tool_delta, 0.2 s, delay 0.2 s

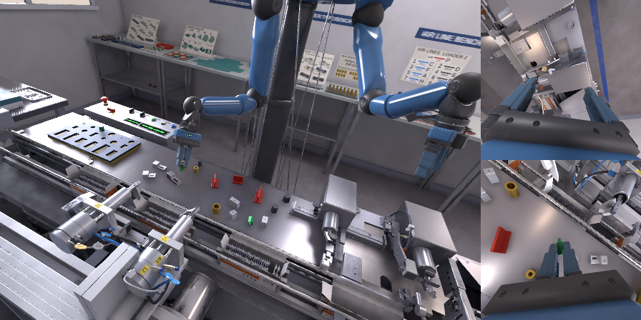R -153 545 706, -8 77 -63, -89 -34 -30, 14. L 585 338 526, 2 98 -21, 82 10 56, 94. Base. Camera 1523, 7 58 81, 99 -12 0

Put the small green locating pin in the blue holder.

R458532482487488471486 L500500500 B500500500
